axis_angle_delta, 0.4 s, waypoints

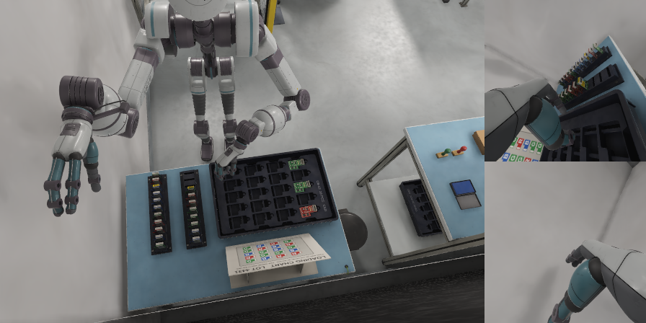R 930 -234 904, 81 0 -59, 59 -1 81, 119, tips 21 -14 152, 30 130 154, 6 130 154. L 601 74 137, 46 2 -89, -50 83 -24, 25, tips 21 -26 153, 23 -90 154, 8 -54 92. Base. Camera 1155 101 1582, -40 3 -92, 5 100 2

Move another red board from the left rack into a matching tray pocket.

right position: 0.0 0.0 0.0; rotation: 0.33 -0.53 0.78 0.1; thumb: 0.0 0.0 0.0; index: 0.0 0.0 0.0; middle: 0.0 0.0 0.0
left position: 3.3 -13.0 0.1; rotation: 0.60 -0.49 -0.64 26.9; thumb: 0.0 0.1 0.0; index: 0.0 0.0 0.0; middle: 0.0 0.0 0.0
base: 0.0 0.0 0.0
